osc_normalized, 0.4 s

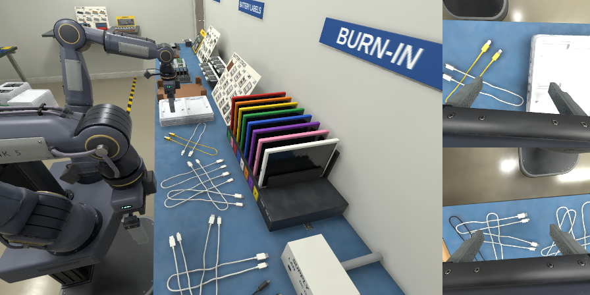R 331 -296 201, 2 1 -100, 0 100 1, 110. L 427 319 148, -1 0 -100, 7 100 0, 110. Base. Camera 432 -585 607, 20 74 -64, 97 -24 1

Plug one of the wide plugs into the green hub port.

[0.069, 0.101, -0.047, 0.015, -0.068, 0.000, -0.79, 0.017, -0.099, -0.039, -0.010, -0.005, -0.230, -0.80, 0.000, 0.000, 0.000]
